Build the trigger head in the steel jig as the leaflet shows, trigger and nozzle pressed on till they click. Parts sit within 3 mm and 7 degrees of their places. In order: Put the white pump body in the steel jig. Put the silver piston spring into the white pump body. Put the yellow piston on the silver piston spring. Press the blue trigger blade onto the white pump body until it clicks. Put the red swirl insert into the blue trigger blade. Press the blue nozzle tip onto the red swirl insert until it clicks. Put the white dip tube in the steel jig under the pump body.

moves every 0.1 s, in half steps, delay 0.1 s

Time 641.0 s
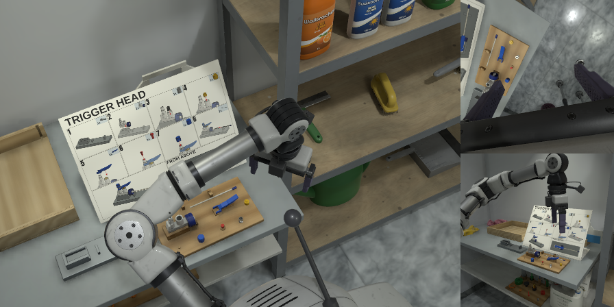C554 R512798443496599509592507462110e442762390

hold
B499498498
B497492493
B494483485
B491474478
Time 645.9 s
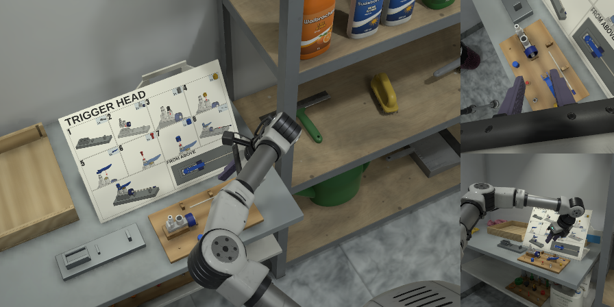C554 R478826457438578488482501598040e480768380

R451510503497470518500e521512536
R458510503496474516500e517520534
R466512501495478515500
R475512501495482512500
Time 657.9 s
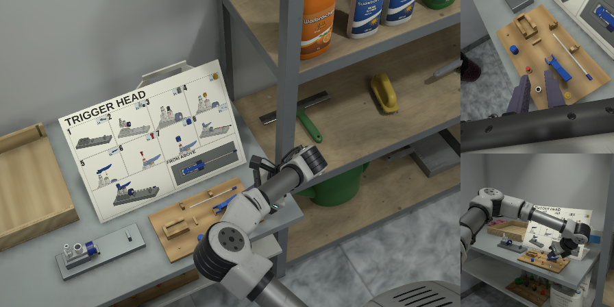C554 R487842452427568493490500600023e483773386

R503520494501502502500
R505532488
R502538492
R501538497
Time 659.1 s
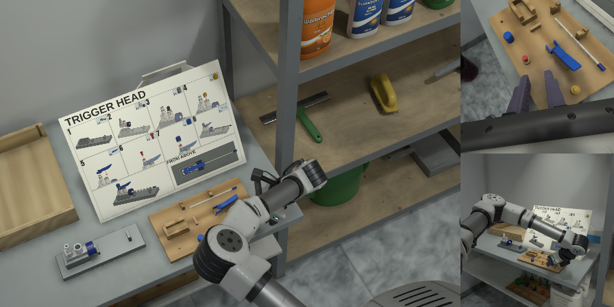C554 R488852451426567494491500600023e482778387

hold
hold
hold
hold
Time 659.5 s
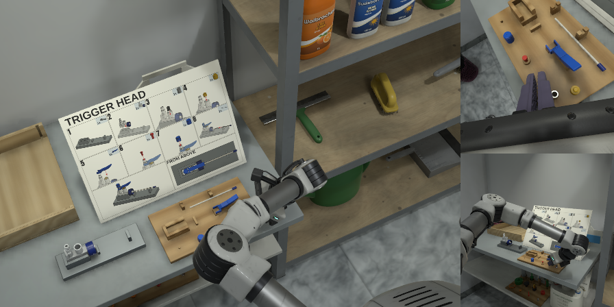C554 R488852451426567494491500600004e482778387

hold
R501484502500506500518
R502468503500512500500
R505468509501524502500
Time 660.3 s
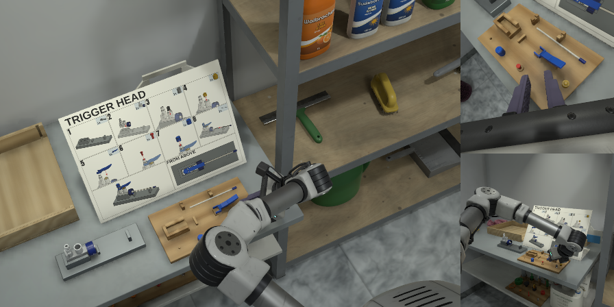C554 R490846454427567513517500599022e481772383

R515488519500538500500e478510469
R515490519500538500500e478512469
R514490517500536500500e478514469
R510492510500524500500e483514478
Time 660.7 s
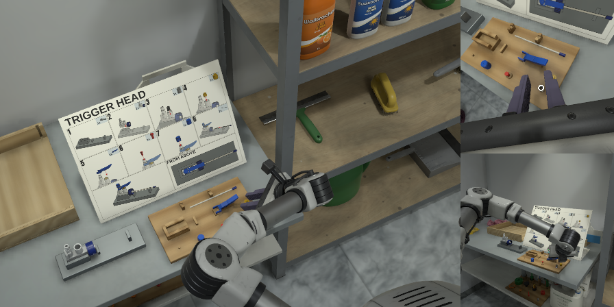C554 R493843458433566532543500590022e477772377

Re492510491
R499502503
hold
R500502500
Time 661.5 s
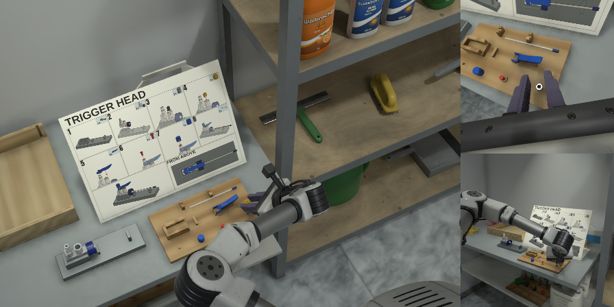C554 R493846458437567541554500584022e474775372

R501532502500506500500
R501522502
R499512498
hold
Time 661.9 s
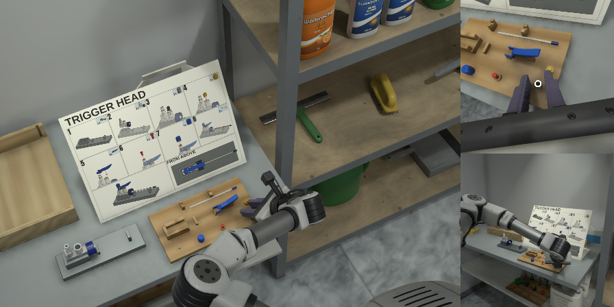C554 R493852458439566543557500582022e472778371

hold
R502500499500500500485
hold
hold
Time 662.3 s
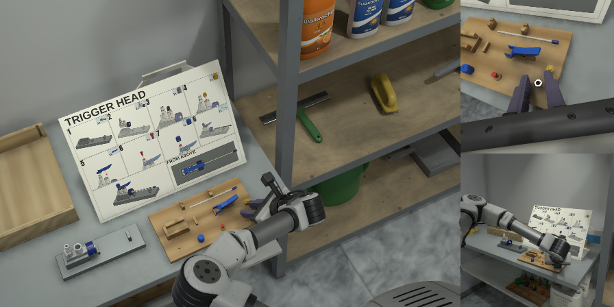C554 R493852458439566543557500582022e472778371

hold
hold
hold
hold
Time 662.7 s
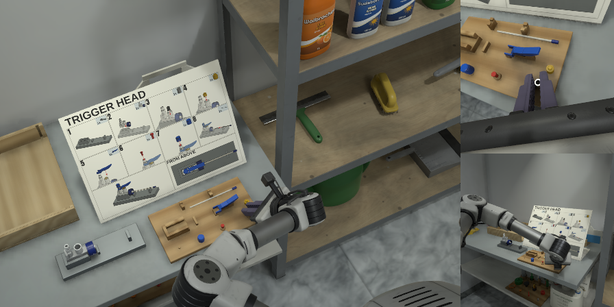C554 R493852458439566543557500582010e472778372

R498500501500500500497
hold
R500500500
hold
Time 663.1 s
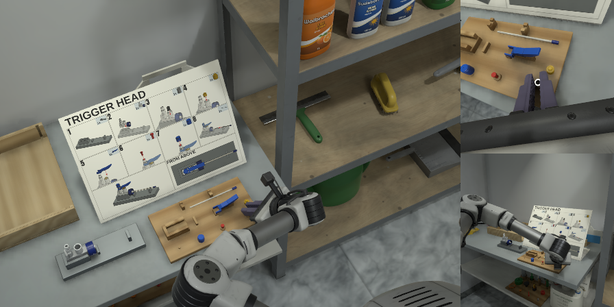C554 R493852458439566543557500582010e472778371

R500496500500498500500
R497478499500496500500
R492458498500492500500
R469448490500486500500
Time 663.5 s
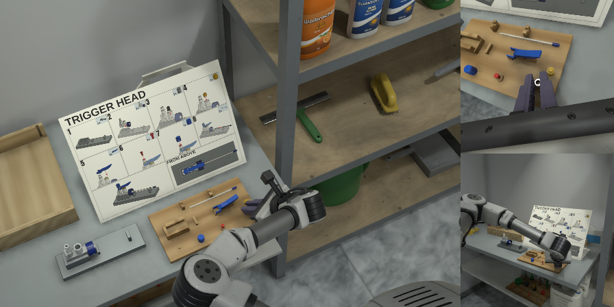C554 R493849458438566542555500583010e472778371

R443446485500478500500e489490469
R415458477500474500500e480508458
R401474472500470500500e480512458
R392486470500470500500e486504460
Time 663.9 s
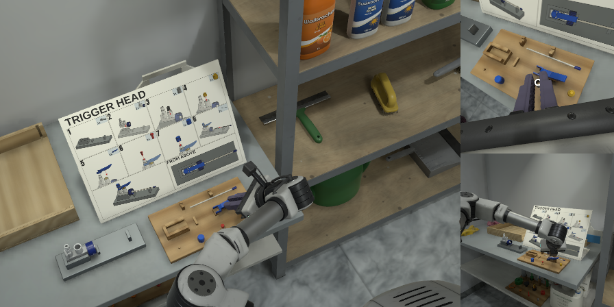C554 R479840454432567531542500591010e470775365

R393488472500470500500
R392490470498470501500
R394490469499470503500
R395492471501470502500
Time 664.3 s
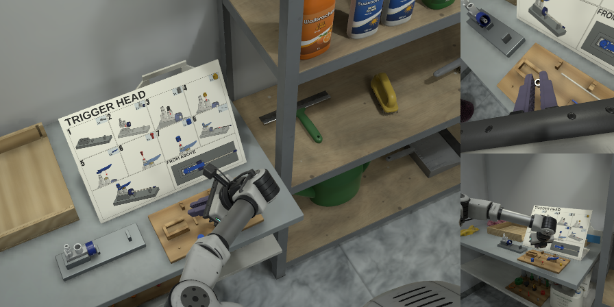C554 R457837448427567515521500598010e468776358

R393492472500470500500
R395492471500470500500
R394490469500470500500
R396490468501470502500
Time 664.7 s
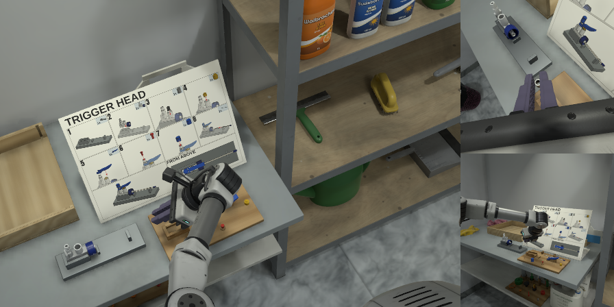C554 R435836441426567499499500600010e467777355

R396490468501470502500
R399490469500472500500
R402488467500472500500
R410488469501474502500
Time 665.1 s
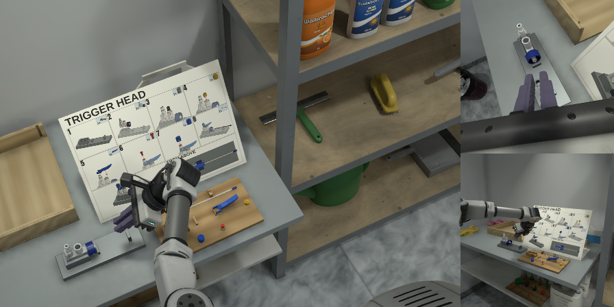C554 R413834435428567483478500598010e466780355

R421490472501476502500
R433494476498480501500
R444496479498484501500
R459500485501488502500
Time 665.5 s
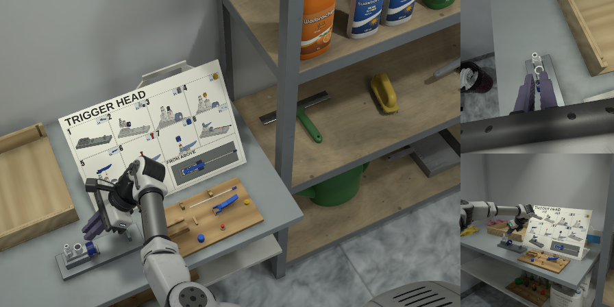C554 R398832429431567471462501592010e467782360

R471502489501492502500
R485502495
hold
hold
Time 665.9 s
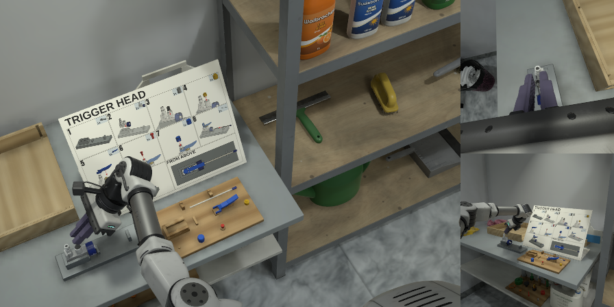C554 R392832427433566468457500590010e467784363

R500500500
hold
R498504501
R496508500
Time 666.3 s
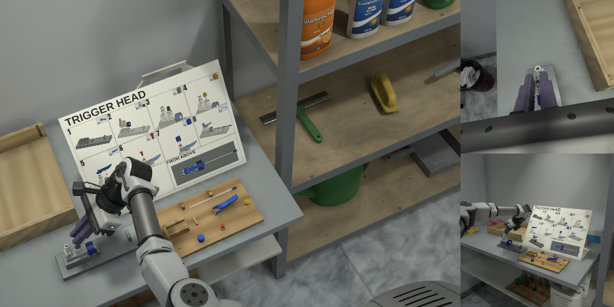C554 R392832426432566468457500590010e467784363

R495510499
R495510499
R495510499
R496510500
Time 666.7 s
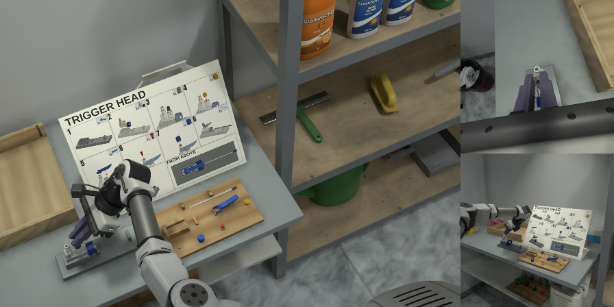C554 R391834426432566468457500590010e467785363

R497510499
R498510501
R497510499
R498510501
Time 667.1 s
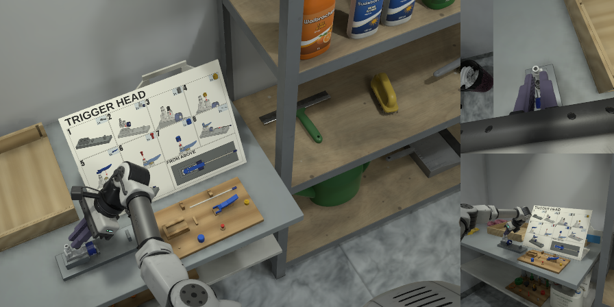C554 R391837426432566468457500590010e467787363

R500512500
R500512500
R500510500
R500510500
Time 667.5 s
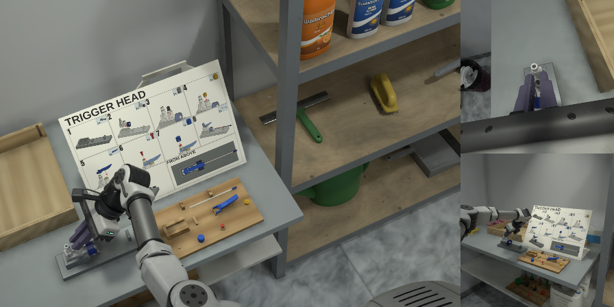C554 R390839426432566468457500590010e467788363

R500510500
R500510500
R500500500
hold
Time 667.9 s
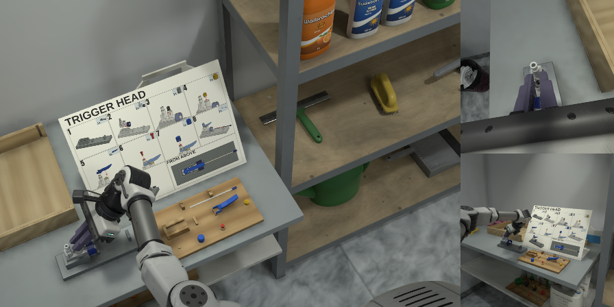C554 R390840426432566468457500590010e467789363

hold
hold
hold
hold
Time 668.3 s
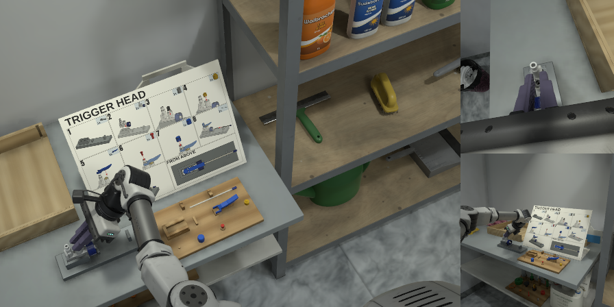C554 R390840426432566468457500590010e467788363

R500500500500500500507
hold
hold
hold
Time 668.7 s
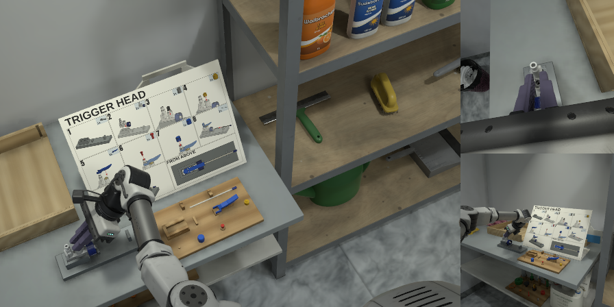C554 R390840426432566468457500590016e467788363

R500498500
R500480500
R504458500500500500508
R527446507500506500500
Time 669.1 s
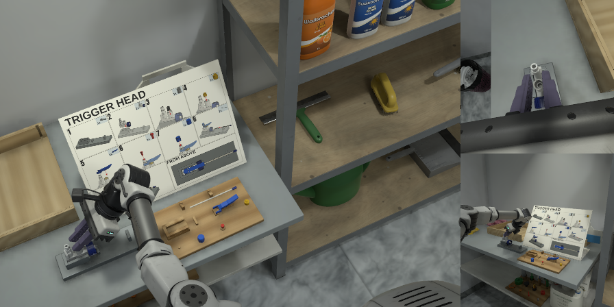C554 R390837426432566468457500590023e467788363

R556448516500512500500
R582464526500516500500
R600480532500516500500
R607496537500516500500
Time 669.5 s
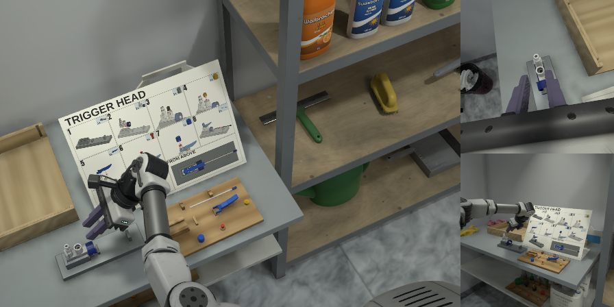C554 R403828430430566474465500594025e467780359

R606502540500516500500
R606510543499518498500
R605512546499518498500
R604516548499518498500
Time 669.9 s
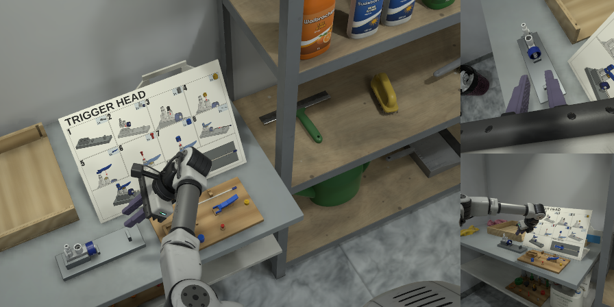C554 R425829438427566483478500597025e468776359

R604518548500516500500
R601520548500516500500
R601522548500518500500
R600522546499518498500
